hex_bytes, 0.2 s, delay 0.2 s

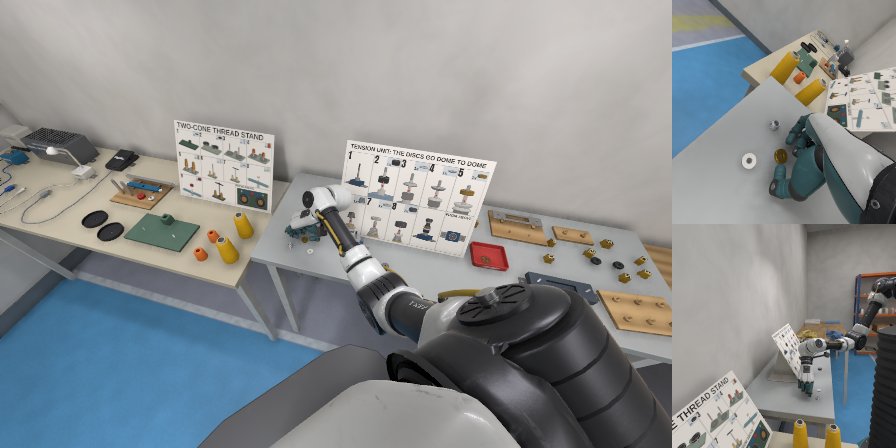R -106 687 504, 0 100 0, -98 0 18, 21, tips 17 22 106, 17 72 108, 6 44 74, -10 40 66, -21 39 60. Base. Head -32 50. Camera 688, 0 77 64, 100 0 0

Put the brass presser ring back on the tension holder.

800800800800800800C80800800800800800800800800800800800800800800800800800800800800
